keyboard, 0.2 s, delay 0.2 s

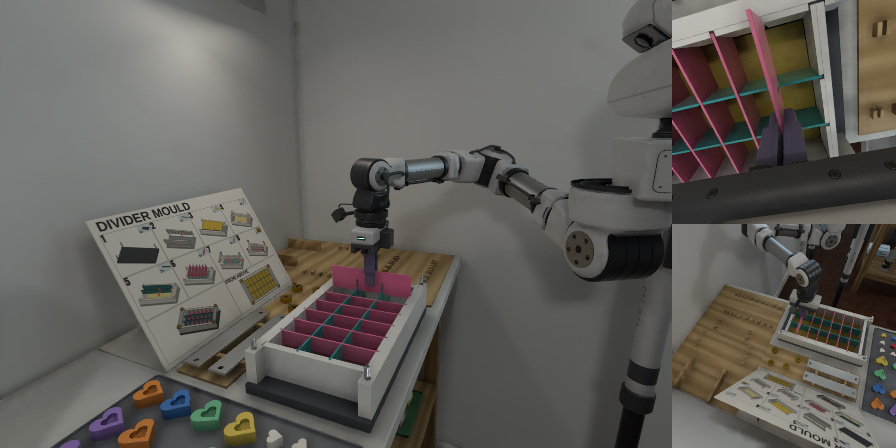R 67 305 735, 0 100 0, 42 0 91, 2. Base. Camera 397, -1 24 97, 100 3 0

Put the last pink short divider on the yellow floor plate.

> a1 f8 x2
